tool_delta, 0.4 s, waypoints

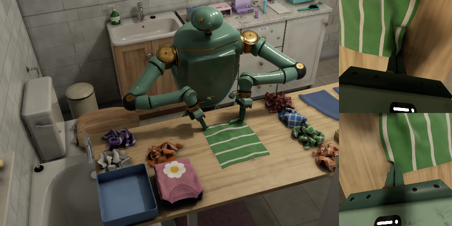R 101 1222 1430, 40 91 -14, 25 -26 -93, 2. L 306 1220 1483, -12 95 -30, -25 27 93, 2. Base. Camera 1243, -4 62 79, 100 7 0

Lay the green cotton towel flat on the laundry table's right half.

R498500500500500500498 L488504500499500500498 B500500500
